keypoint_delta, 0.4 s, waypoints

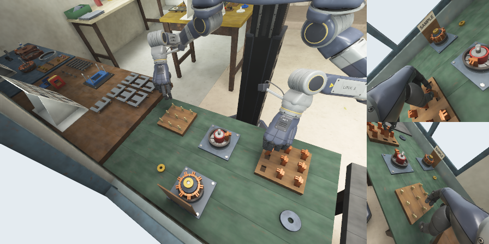R -157 513 613, 0 100 0, -4 0 -100, 52, tips 15 14 124, 24 81 126, 6 80 125, -10 40 66, -21 39 59. L 209 548 298, 1 100 0, 63 0 78, 0, tips 15 -35 124, 16 -55 125, 6 -44 65, -10 -41 57, -21 -41 52. Base. Camera 1441, -13 77 63, 99 17 0

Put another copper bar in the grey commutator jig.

R498501500502499495501499504t500501500r500500500l500500499 L493468507503500496495500504t501490497i502509497m500499498r499498499l500500500 B500500500
